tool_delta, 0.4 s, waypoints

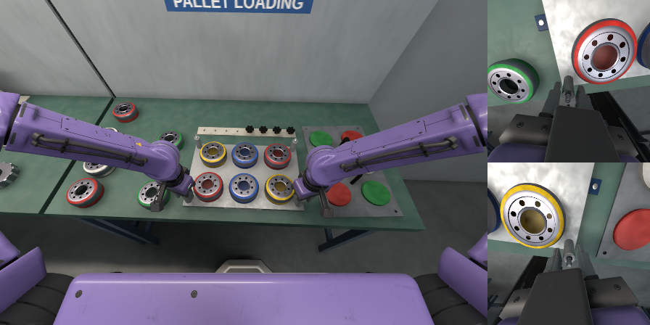R 190 580 231, 0 100 0, 95 0 30, 32. L -194 578 244, 0 100 -1, 92 0 -38, 32. Base. Head 0 57. Camera 647, 0 84 54, 100 0 0

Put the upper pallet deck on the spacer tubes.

R507518442500500502500 L492482444 B500500500
